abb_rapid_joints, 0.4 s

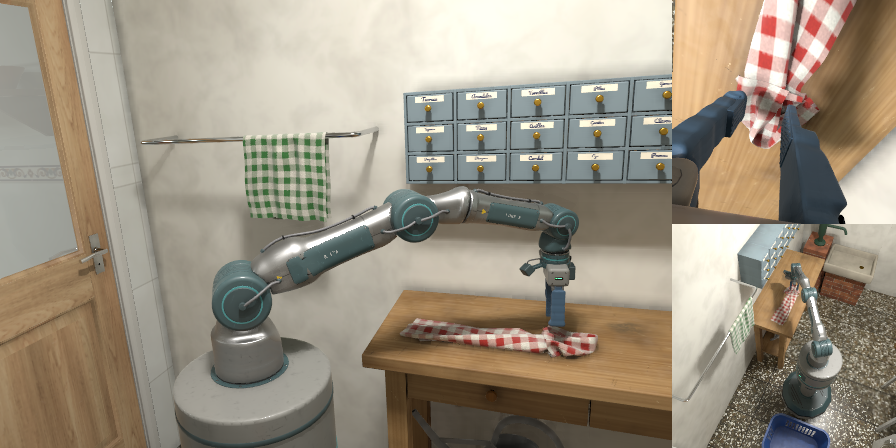R joints 101 66 39 4 72 25, -106 -763 936, 5 -6 -100, 80 -60 8, 46. Torso joints 186. Camera -977 181 1509, 90 -37 -25, -40 -92 -7
MoveAbsJ [101.2,65.5,39.3,3.6,72.1,24.9], vmax, fine, tool0;
g_MoveTo 46.2;
Set_torso [186.1];

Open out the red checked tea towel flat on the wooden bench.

MoveAbsJ [101.4,67.0,37.7,4.3,71.6,32.4], vmax, fine, tool0;
